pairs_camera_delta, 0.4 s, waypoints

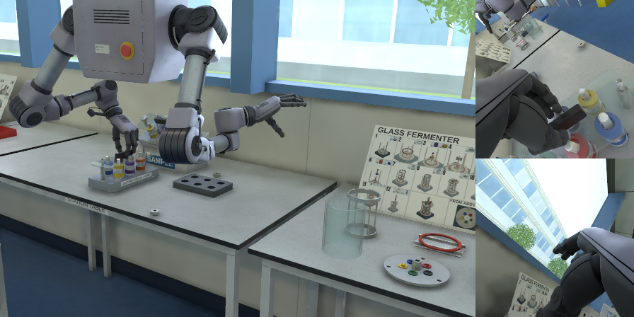R 171 -130 1669, 81 43 39, 50 -86 -8, 96, tips 15 -12 123, 26 105 124, 5 106 125, -16 106 122, -40 102 103. L -422 -25 1915, 1 98 22, -82 -12 57, 26, tips 16 -27 124, 22 -68 126, 5 -68 126, -11 -40 66, -27 -38 59. Base. Camera 1425, 3 -96 -27

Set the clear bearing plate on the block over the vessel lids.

R: position x=+0 y=+0 z=+1 thumb thumb_x=+0 thumb_y=+0 thumb_z=+0 index index_x=+0 index_y=+0 index_z=+0 middle middle_x=+0 middle_y=+0 middle_z=+0 ring ring_x=+0 ring_y=+0 ring_z=+0 little little_x=+0 little_y=+0 little_z=+0 | L: position x=+18 y=-37 z=+24 rotation rx=+0.5 ry=-11.7 rz=-3.1 grip=+5 thumb thumb_x=-1 thumb_y=+4 thumb_z=+0 index index_x=+0 index_y=-1 index_z=+0 middle middle_x=+0 middle_y=-1 middle_z=+0 ring ring_x=+0 ring_y=+0 ring_z=+0 little little_x=+0 little_y=+0 little_z=-1 | base forward=+0 left=+0 turn_left=+0.0
